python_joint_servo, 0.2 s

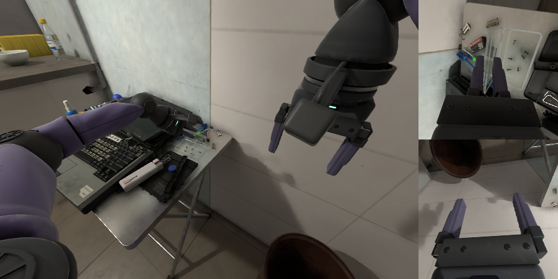R joints 130 6 -83 76 -66 105 -106, 376 35 232, 0 0 -100, 0 100 0, 68. L joints 77 79 -63 87 101 -49 89, 483 342 83, 63 -29 -72, -76 -7 -64, 12. Torso joints 155. Camera 164 52 387, 65 45 -61, 57 -82 0
right.servo_j([2.263, 0.110, -1.446, 1.318, -1.159, 1.839, -1.848])
right.gripper.move(0.068)
left.servo_j([1.339, 1.374, -1.096, 1.517, 1.761, -0.860, 1.548])
left.gripper.move(0.012)
torso.move(0.155)

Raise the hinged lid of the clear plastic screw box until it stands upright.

left.servo_j([1.434, 1.251, -1.087, 1.356, 1.724, -1.088, 1.565])
left.gripper.move(0.011)
